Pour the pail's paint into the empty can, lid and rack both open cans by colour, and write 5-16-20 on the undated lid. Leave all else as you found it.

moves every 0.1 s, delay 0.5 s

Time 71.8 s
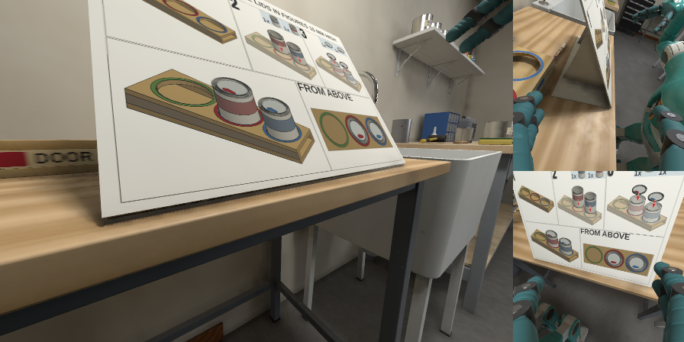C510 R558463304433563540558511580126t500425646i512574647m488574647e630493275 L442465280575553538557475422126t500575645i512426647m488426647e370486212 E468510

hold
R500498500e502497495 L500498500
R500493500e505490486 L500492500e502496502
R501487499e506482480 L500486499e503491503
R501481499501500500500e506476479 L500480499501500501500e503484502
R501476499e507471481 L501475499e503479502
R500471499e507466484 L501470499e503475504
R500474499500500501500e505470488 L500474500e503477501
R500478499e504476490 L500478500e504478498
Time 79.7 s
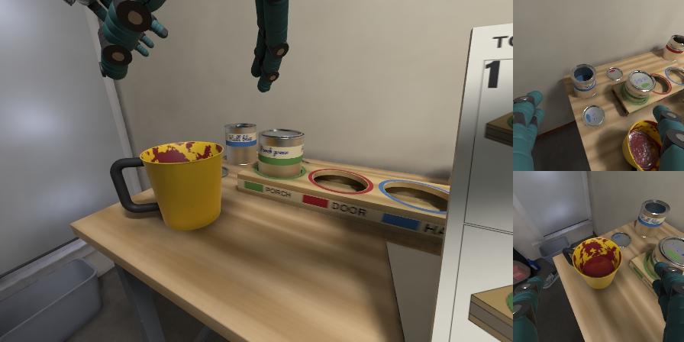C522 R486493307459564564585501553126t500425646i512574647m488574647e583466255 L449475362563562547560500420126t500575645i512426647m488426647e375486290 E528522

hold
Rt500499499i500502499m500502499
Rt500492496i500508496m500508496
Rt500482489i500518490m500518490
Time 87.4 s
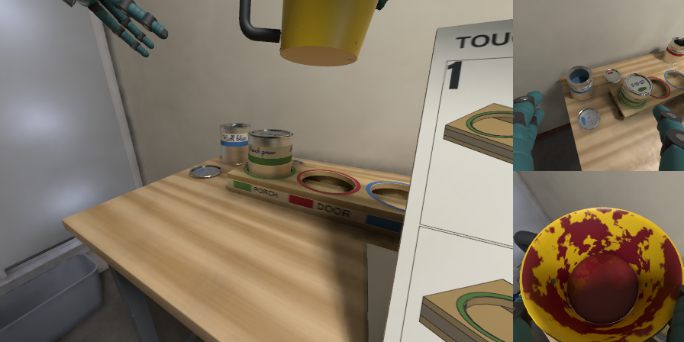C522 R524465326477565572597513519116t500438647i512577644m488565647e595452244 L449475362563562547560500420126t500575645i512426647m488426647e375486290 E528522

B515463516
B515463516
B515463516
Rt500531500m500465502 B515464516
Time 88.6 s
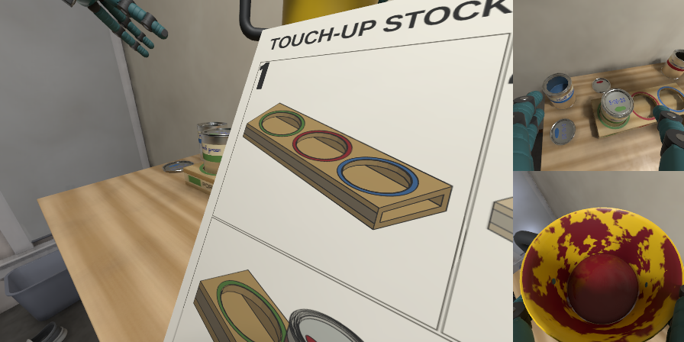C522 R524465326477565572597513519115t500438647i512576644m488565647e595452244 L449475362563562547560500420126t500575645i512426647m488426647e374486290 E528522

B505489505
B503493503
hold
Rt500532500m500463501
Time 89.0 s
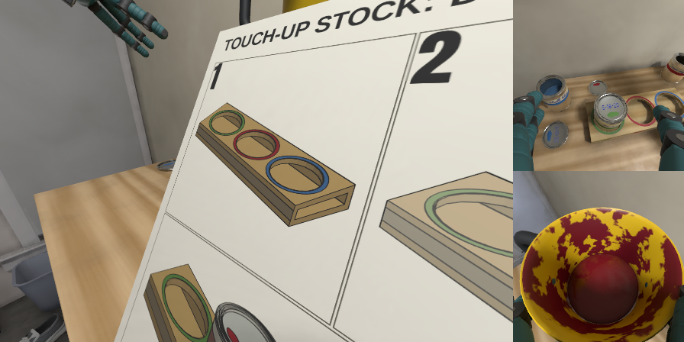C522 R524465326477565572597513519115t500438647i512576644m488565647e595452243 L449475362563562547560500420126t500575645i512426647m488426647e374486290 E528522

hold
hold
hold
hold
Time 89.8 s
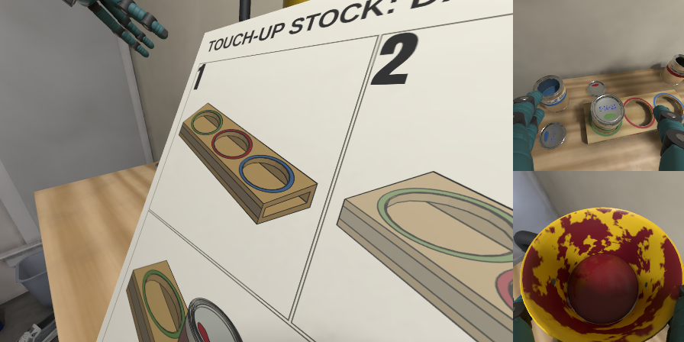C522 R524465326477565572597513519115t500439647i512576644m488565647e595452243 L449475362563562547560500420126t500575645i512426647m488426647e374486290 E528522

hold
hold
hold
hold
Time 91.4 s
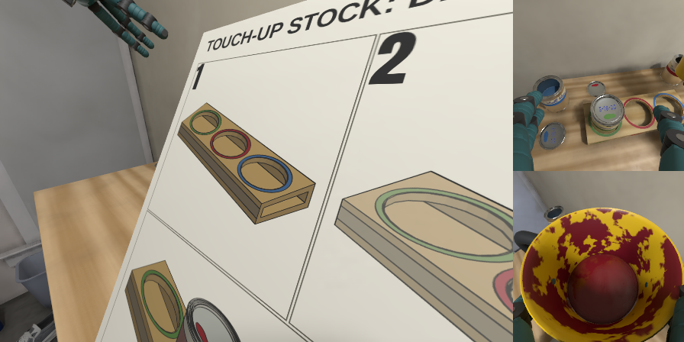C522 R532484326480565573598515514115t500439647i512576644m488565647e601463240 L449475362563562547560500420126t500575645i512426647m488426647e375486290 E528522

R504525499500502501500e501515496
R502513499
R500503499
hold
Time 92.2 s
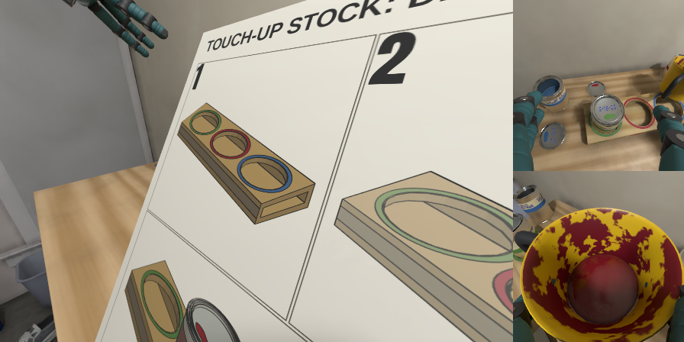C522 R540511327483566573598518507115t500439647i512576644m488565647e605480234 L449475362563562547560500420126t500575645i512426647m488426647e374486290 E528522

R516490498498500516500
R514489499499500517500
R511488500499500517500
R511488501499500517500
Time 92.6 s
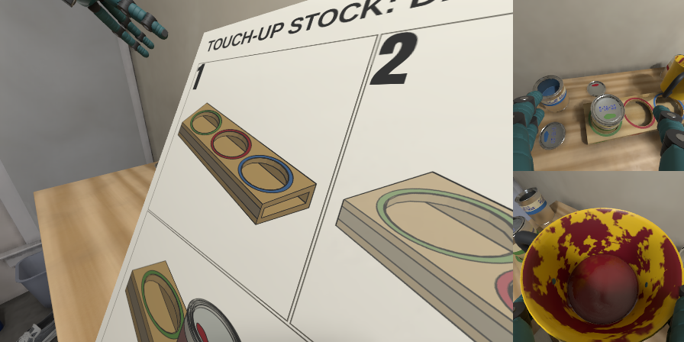C522 R542510326479565573597524507115t500439647i512576644m488565647e608481231 L449475362563562547560500420126t500575645i512426647m488426647e375486290 E528522

R513488501499500517500
R514490501499500517500
R513491501499500517500
R512493501499501515500
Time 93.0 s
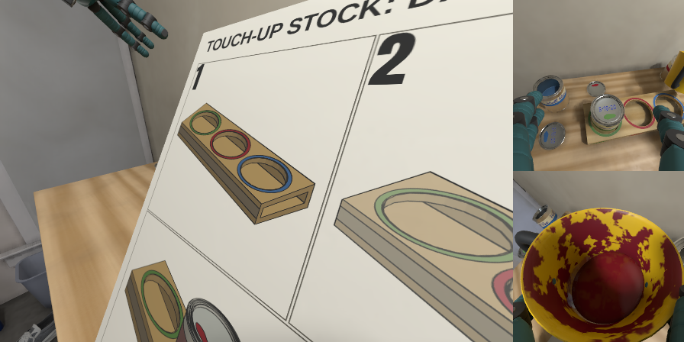C522 R548506326463559572588547506115t500439647i512576644m488565647e612482224 L449475362563562547560500420126t500575645i512426647m488426647e374486290 E528522

R510494501499501512500
R507496501500500510500
R504498500500500508500
R502498499500500506500
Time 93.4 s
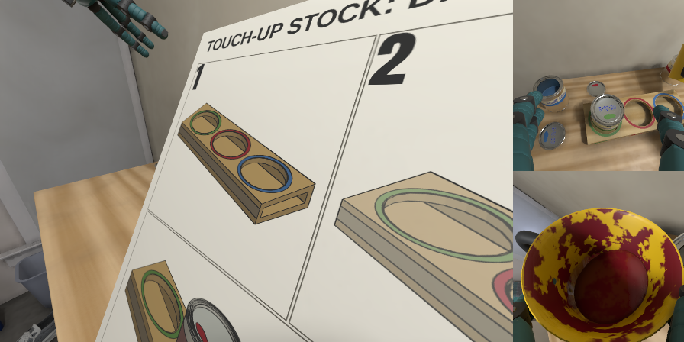C522 R554501326449549571573568505115t500439647i512576644m488565646e614486218 L449475362563562547560500420126t500575645i512426647m488426647e374486290 E528522

R502497500500500504500
R502498500500500504500
R502499500500500505500
R501499500500500505500
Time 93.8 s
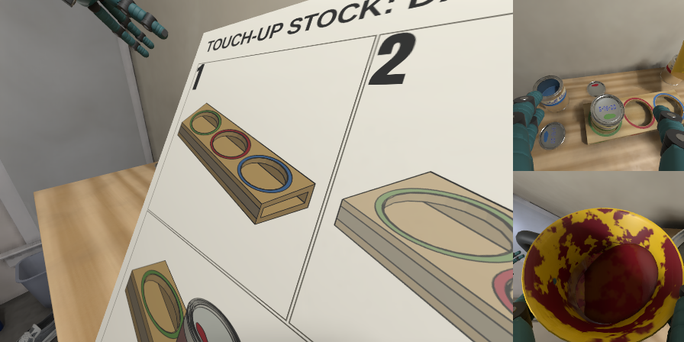C522 R557500327442541570561579504115t500440647i512577644m488565646e614490216 L449475362563562547560500420126t500575645i512426647m488426647e374486290 E528522

R501498500500500505500
R502498499500500505500
R502499499500500504500t500530499i500476508m500469502
R502498500500500504500
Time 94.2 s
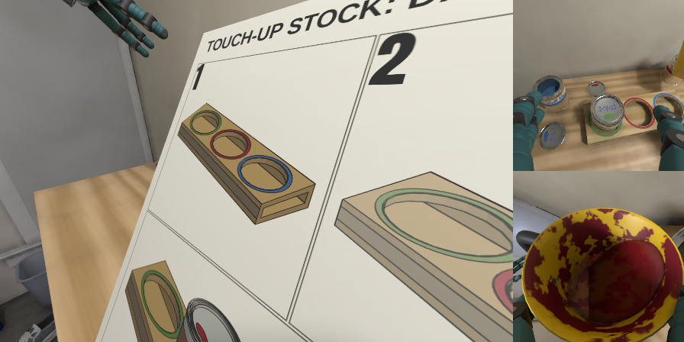C522 R558499327440538570557582504115t500440647i512577644m488566646e614492216 L449475362563562547560500420126t500575645i512426647m488426647e375486290 E528522

R502498500500500505500
R501498500500500505500
R501499500500500504500
R501498500500500505500
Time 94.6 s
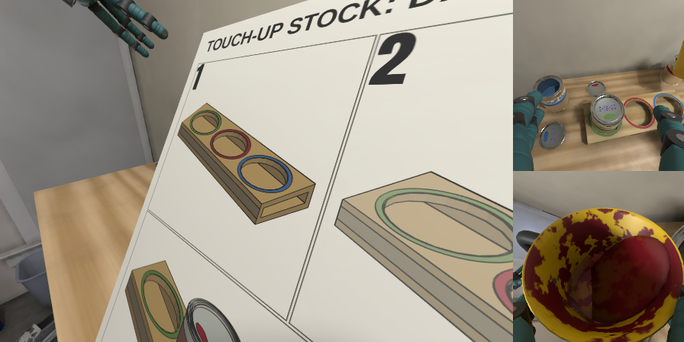C522 R559499327437534570550586504114t500440647i512575645m488566646e613495215 L449475362563562547560500420126t500575645i512426647m488426647e374486290 E528522

R502498500500500505500
R502498500500500504500
R501498500500500504500
R501499499499500505500
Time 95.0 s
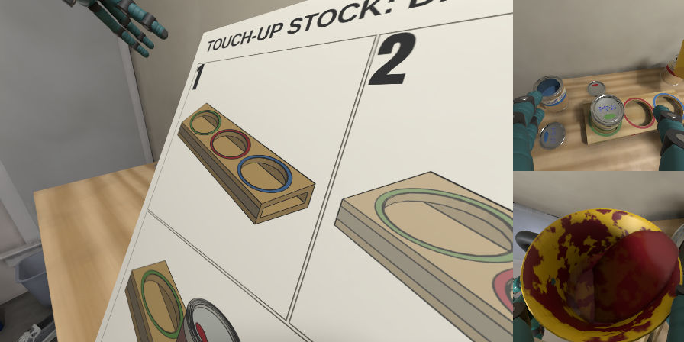C522 R559499327435530570545589504113t500438647i512572646m488564646e613497215 L449475362563562547560500420126t500575645i512426647m488426647e374486290 E528522

R502499499499500505500
R502499500500500505500
R501498500500500505500
R501499500500500504500
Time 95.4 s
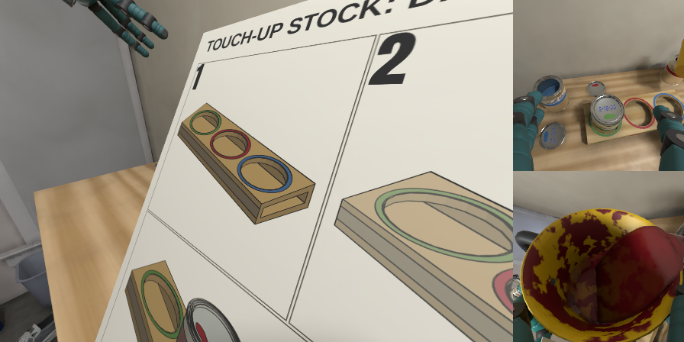C522 R560498327433526570539592503113t500438647i512572646m488564646e612500215 L449475362563562547560500420126t500575645i512426647m488426647e374486290 E528522

R502499500500500504500
R502499500500500505500
R502498500500500504500
R501499500500500503500
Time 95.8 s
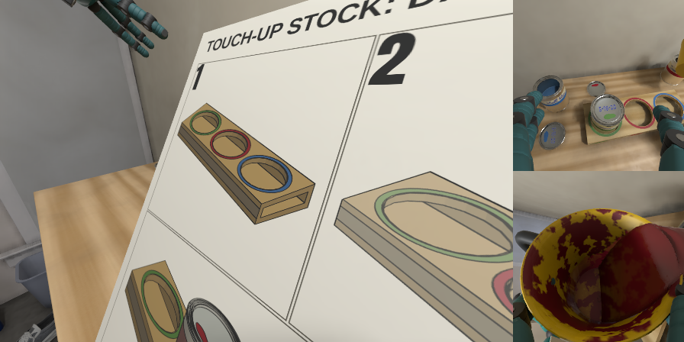C522 R561498327431522569532595502113t500438646i512572646m488564646e611502214 L449475362563562547560500420126t500575645i512426647m488426647e374486290 E528522

hold
hold
hold
hold
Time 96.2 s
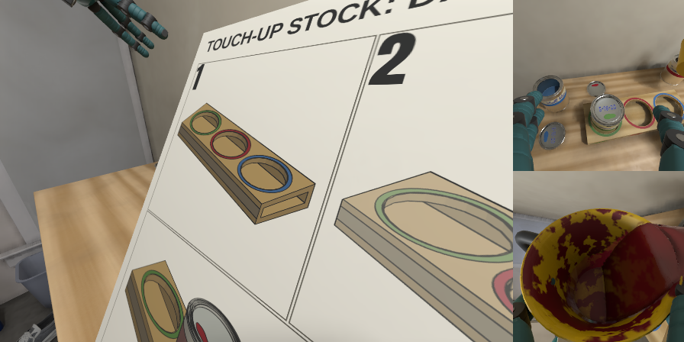C522 R562498327430518569526596502113t500438646i512572646m488564647e610504214 L449475362563562547560500420126t500575645i512426647m488426647e374486290 E528522

hold
R501499500500500502500
R501499500500500504500
R502499500500500504500
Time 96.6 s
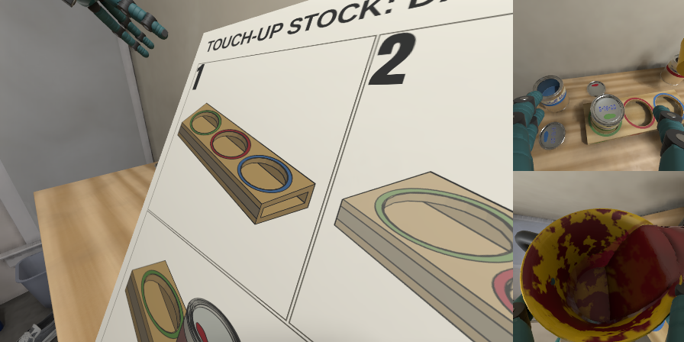C522 R562498327430517569525597502113t500438646i512572646m488564647e610505214 L449475362563562547560500420126t500575645i512426647m488426647e375486290 E528522

R502499500500500504500
R502499500500500505500
R501499500500500505500
R501499500500500504500
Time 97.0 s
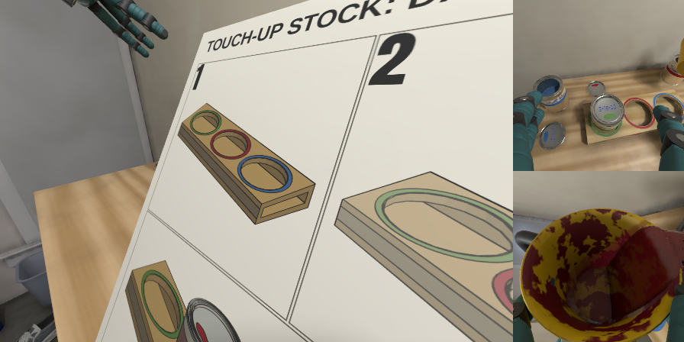C522 R562498327430516569523597502113t500438646i512572646m488564647e610505214 L449475362563562547560500420126t500575645i512426647m488426647e375486290 E528522

R502500500500500504500
R502500500499500505500
R502499500499500505500
R502499500500500504500
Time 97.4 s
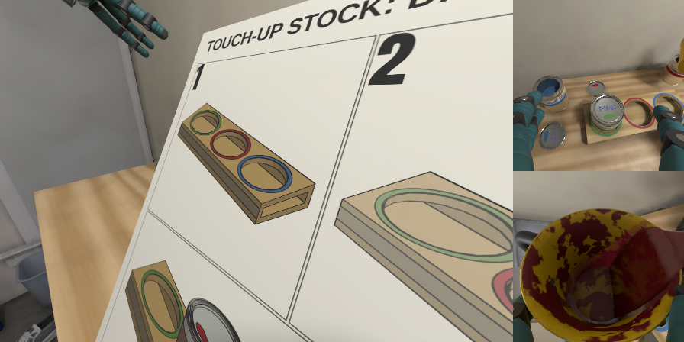C522 R563497327429511569516599501113t500438646i512571646m488564647e608508214 L449475362563562547560500420126t500575645i512426647m488426647e375486290 E528522

R502499500500500504500
R502500500500500505500
R503500500500500505500
R503500500500500505500
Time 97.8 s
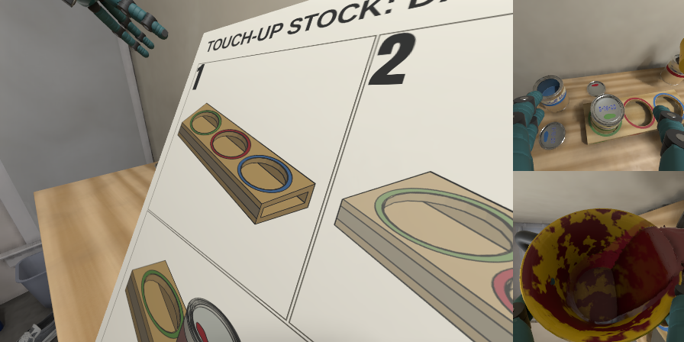C522 R564497327428507569510600500113t500438646i512571646m488564647e607510214 L449475362563562547560500420126t500575645i512426647m488426647e375486290 E528522

R502498500500500505500
R503499500499500506500
R504499501499500506500
R504499501500500507500
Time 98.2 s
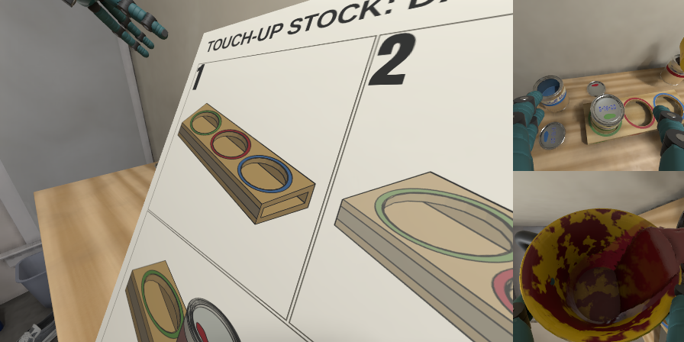C522 R565497327428502569504600500113t500438646i512571647m488564647e606512214 L449475362563562547560500420126t500575645i512426647m488426647e375486290 E528522

R503499500500500507500
R504500500499500507500
R504499500499500507500
R504499500500500507500
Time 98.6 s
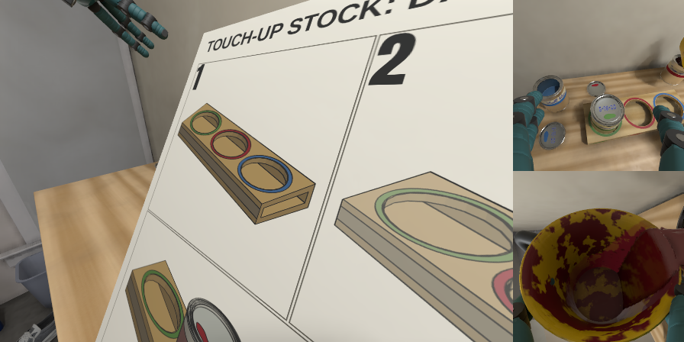C522 R566497327428497569495600499113t500437646i512571647m488563647e605514214 L449475362563562547560500420126t500575645i512426647m488426647e375486290 E528522

R504499501500500507500
R503499501500500506500
R502499500500500504500
hold
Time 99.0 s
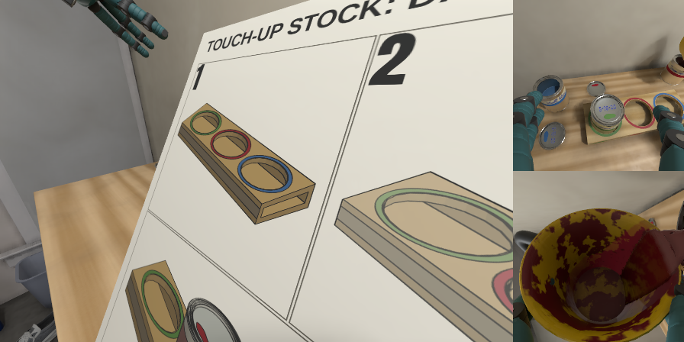C522 R568497327429489569484599498113t500437646i512571647m488563647e602517214 L449475362563562547560500420126t500575645i512426647m488426647e375486290 E528522

R500500500500500501500
hold
hold
hold
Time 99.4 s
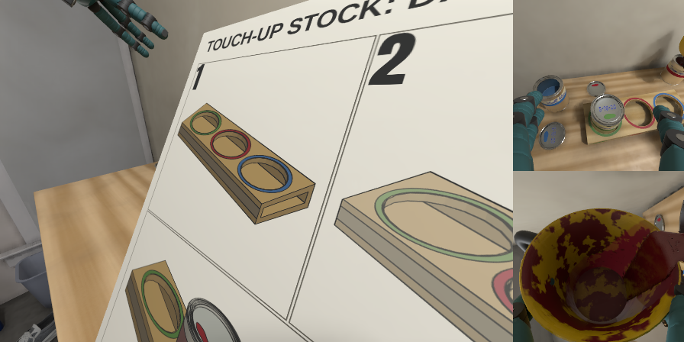C522 R570496328430483569475597499113t500437646i512571647m488563647e600519214 L449475362563562547560500420126t500575645i512426647m488426647e375486290 E528522

hold
hold
hold
hold
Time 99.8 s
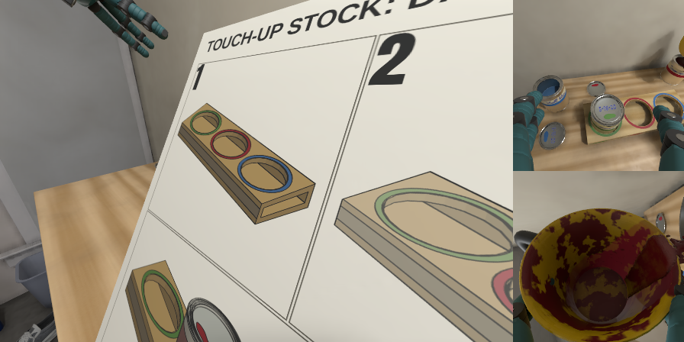C522 R570496328430482569474597498113t500437646i512571647m488563647e600520214 L449475362563562547560500420126t500575645i512426647m488426647e375486290 E528522

hold
hold
hold
hold
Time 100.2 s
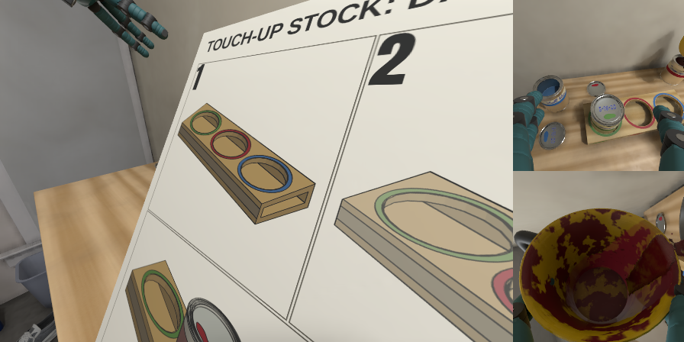C522 R570496328430482569474597498113t500437646i512571647m488563647e600520214 L449475362563562547560500420126t500575645i512426647m488426647e375486290 E528522

hold
hold
hold
hold
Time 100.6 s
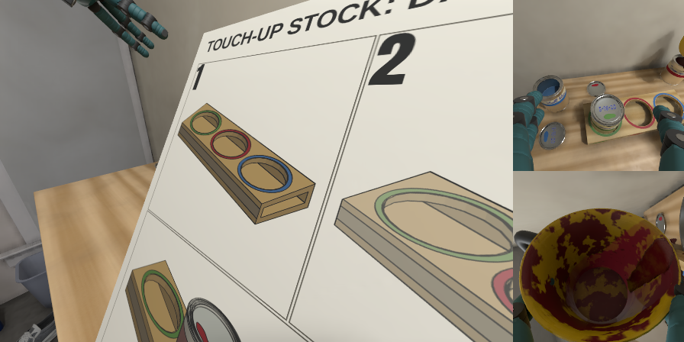C522 R570496328430482569474597498113t500437646i512571647m488563647e600520214 L449475362563562547560500420126t500575645i512426647m488426647e375486290 E528522

hold
hold
hold
hold
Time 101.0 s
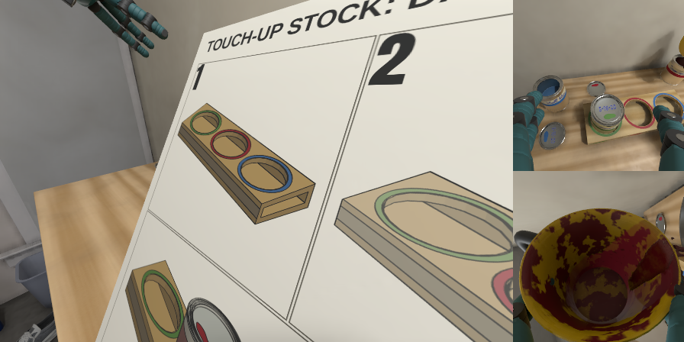C522 R570496328430482569474597498113t500437646i512571647m488563647e600520214 L449475362563562547560500420126t500575645i512426647m488426647e375486290 E528522

hold
hold
hold
hold
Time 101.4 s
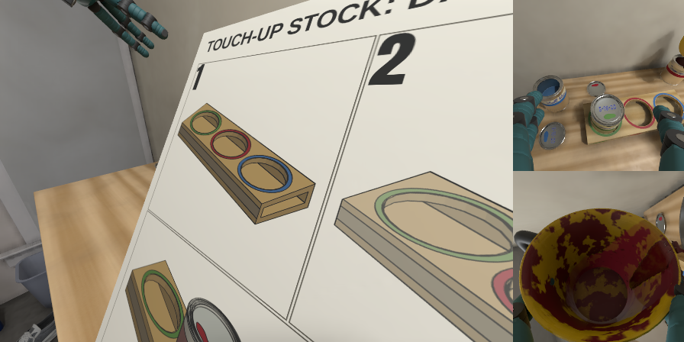C522 R570496328430482569474597498113t500437646i512571647m488563647e600520214 L449475362563562547560500420126t500575645i512426647m488426647e375486290 E528522

hold
hold
hold
hold
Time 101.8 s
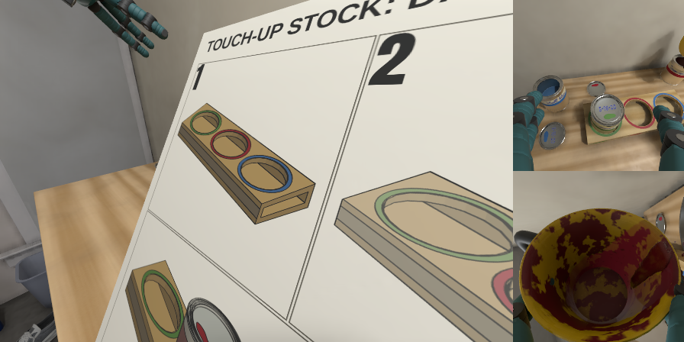C522 R570496328430482569474597498113t500437646i512571647m488563647e600520214 L449475362563562547560500420126t500575645i512426647m488426647e375486290 E528522

hold
hold
hold
hold
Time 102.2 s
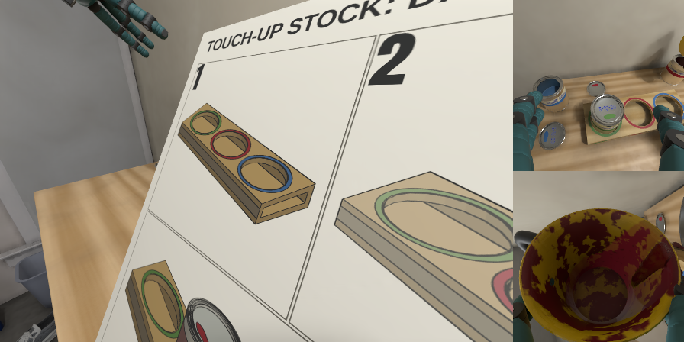C522 R570496328430482569474597498113t500437646i512571647m488563647e600520214 L449475362563562547560500420126t500575645i512426647m488426647e375486290 E528522

hold
hold
hold
hold
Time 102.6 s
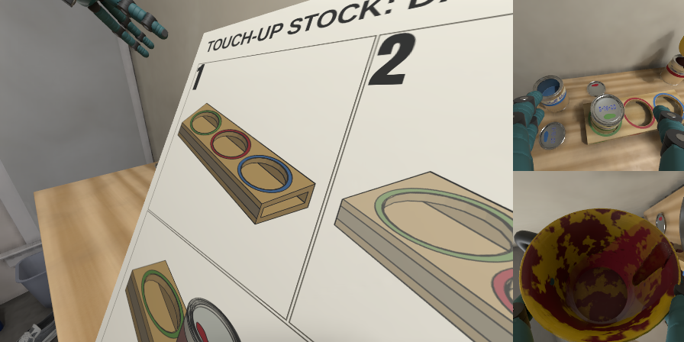C522 R570496328430482569474597498113t500437646i512571647m488563647e600520214 L449475362563562547560500420126t500575645i512426647m488426647e375486290 E528522

hold
hold
hold
hold
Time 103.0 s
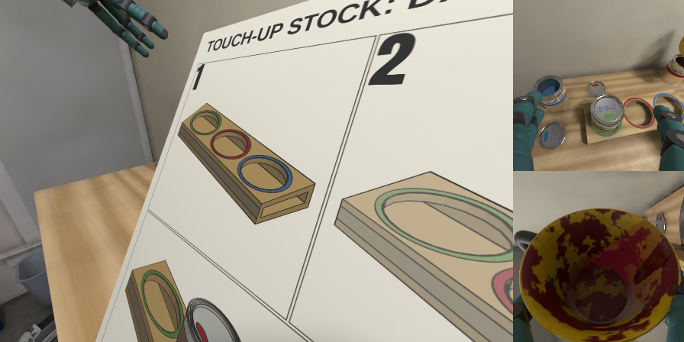C522 R570496328430482569474597498113t500437646i512571647m488563647e600520214 L449475362563562547560500420126t500575645i512426647m488426647e375486290 E528522

hold
hold
hold
hold
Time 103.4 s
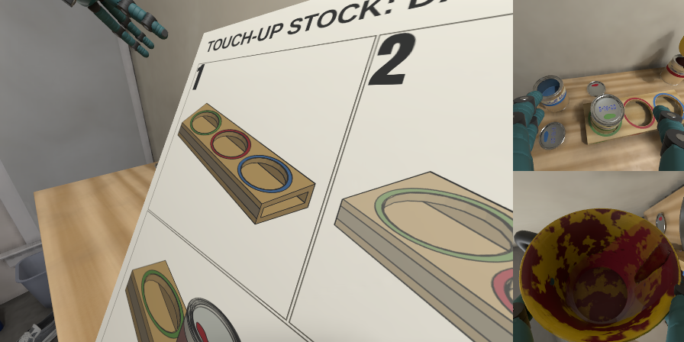C522 R570496328430482569474597498113t500437646i512571647m488563647e600520214 L449475362563562547560500420126t500575645i512426647m488426647e375486290 E528522

hold
hold
hold
hold
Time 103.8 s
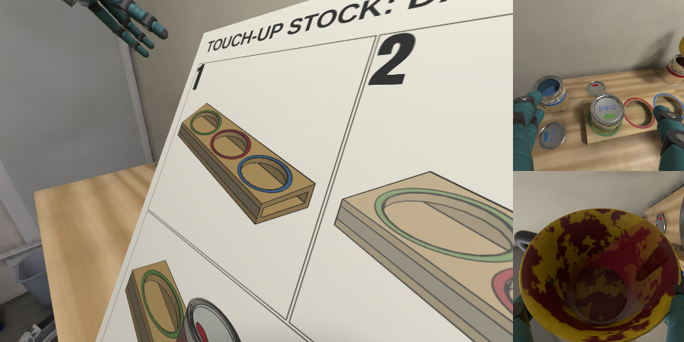C522 R570496328430482569474597498113t500437646i512571647m488563647e600520214 L449475362563562547560500420126t500575645i512426647m488426647e375486290 E528522

hold
hold
hold
hold
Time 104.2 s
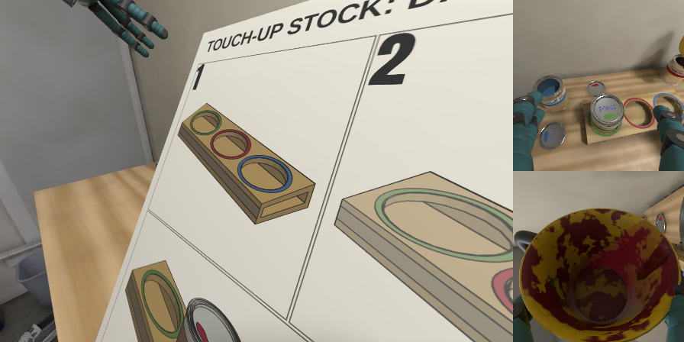C522 R570496328430482569474597498113t500437646i512571647m488563647e600520214 L449475362563562547560500420126t500575645i512426647m488426647e375486290 E528522

hold
hold
hold
hold
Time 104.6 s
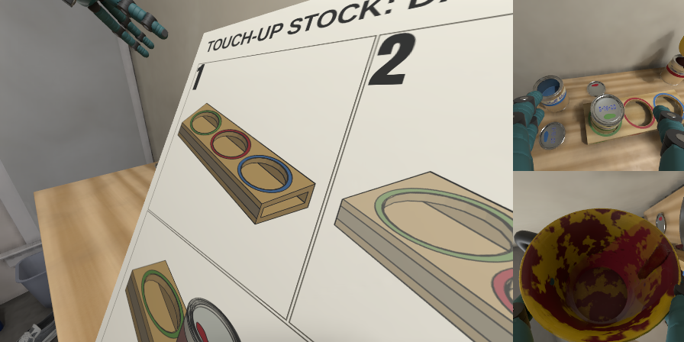C522 R570496328430482569474597498113t500437646i512571647m488563647e600520214 L449475362563562547560500420126t500575645i512426647m488426647e375486290 E528522

hold
hold
hold
hold
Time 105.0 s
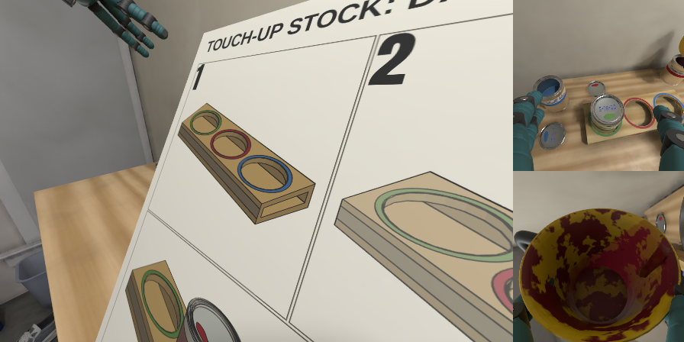C522 R570496328430482569474597498113t500437646i512571647m488563647e600520214 L449475362563562547560500420126t500575645i512426647m488426647e375486290 E528522

hold
hold
hold
hold
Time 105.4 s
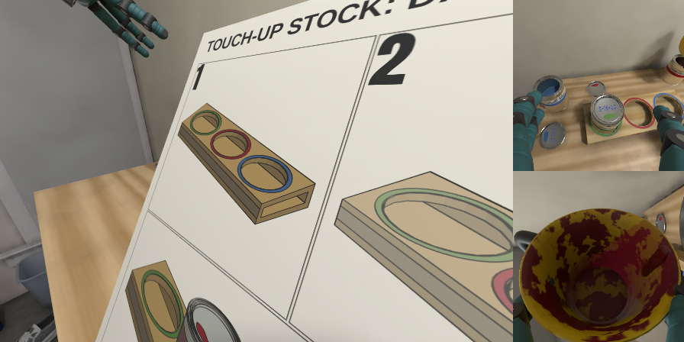C522 R570496328430482569474597498113t500437646i512571647m488563647e600520214 L449475362563562547560500420126t500575645i512426647m488426647e375486290 E528522

hold
hold
hold
hold
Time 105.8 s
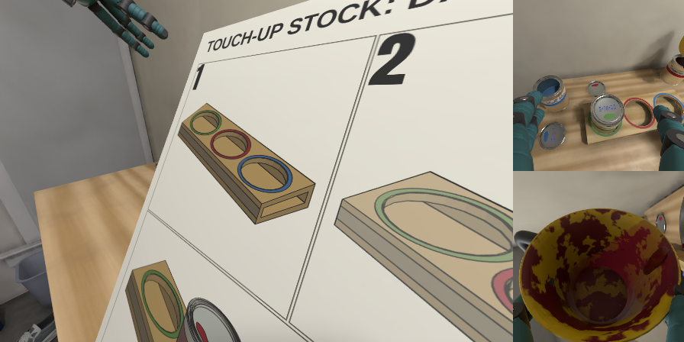C522 R570496328430482569474597498113t500437646i512571647m488563647e600520214 L449475362563562547560500420126t500575645i512426647m488426647e375486290 E528522

hold
hold
hold
hold
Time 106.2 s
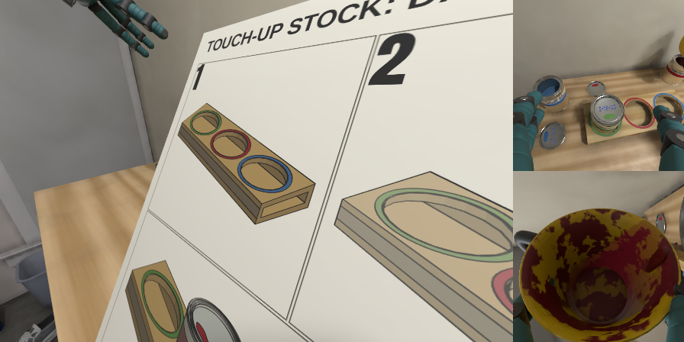C522 R570496328430482569474597498113t500437646i512571647m488563647e600520214 L449475362563562547560500420126t500575645i512426647m488426647e375486290 E528522

Rt500534500i500483505m500471501
hold
hold
hold
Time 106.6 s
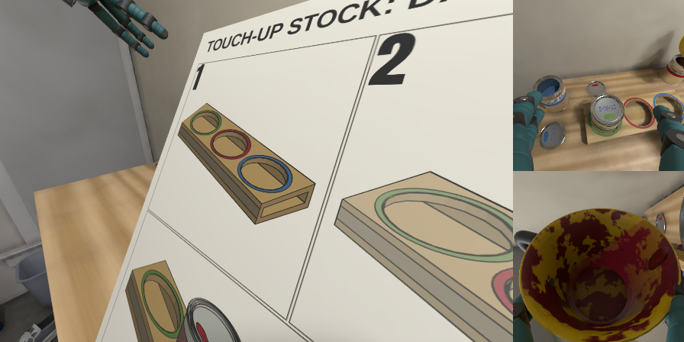C522 R570496328430482569474597498113t500437646i512571647m488563647e600520214 L449475362563562547560500420126t500575645i512426647m488426647e375486290 E528522

hold
hold
hold
hold
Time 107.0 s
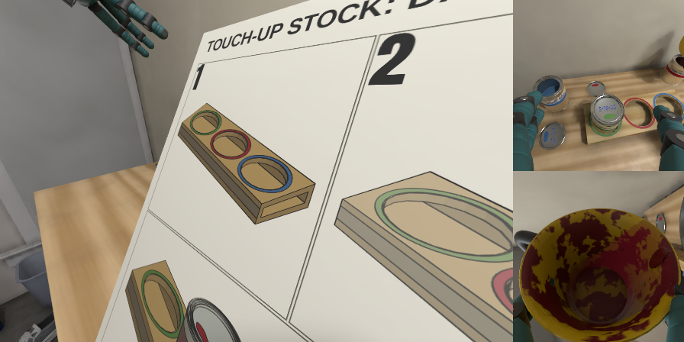C522 R570496328430482569474597498113t500437646i512571647m488563647e600520214 L449475362563562547560500420126t500575645i512426647m488426647e375486290 E528522

hold
hold
hold
hold
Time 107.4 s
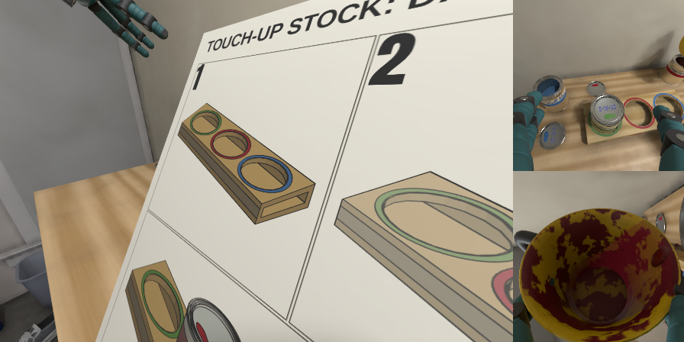C522 R570496328430482569474597498113t500437646i512571647m488563647e600520214 L449475362563562547560500420126t500575645i512426647m488426647e375486290 E528522

hold
hold
hold
hold
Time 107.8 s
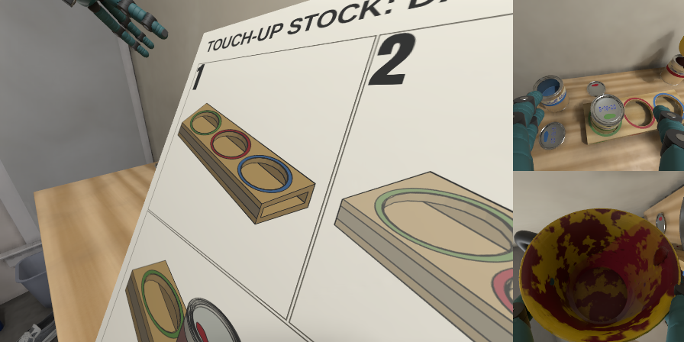C522 R570496328430482569474597498113t500437646i512571647m488563647e600520214 L449475362563562547560500420126t500575645i512426647m488426647e375486290 E528522

hold
hold
hold
hold
